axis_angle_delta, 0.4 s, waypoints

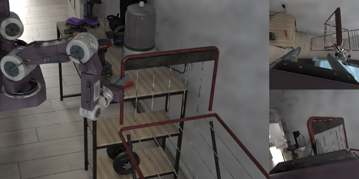R 476 -184 1122, 71 70 8, 70 -71 1, 16. L 374 131 1355, 39 -28 -88, -17 -96 23, 110. Camera -30 -1735 2026, 29 81 -51, 95 -31 4

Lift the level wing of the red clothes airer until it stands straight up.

right position: 0.1 -0.1 -0.2; rotation: 0.16 0.79 -0.60 1.3; gripper: 5.6
left position: 0.1 0.0 0.0
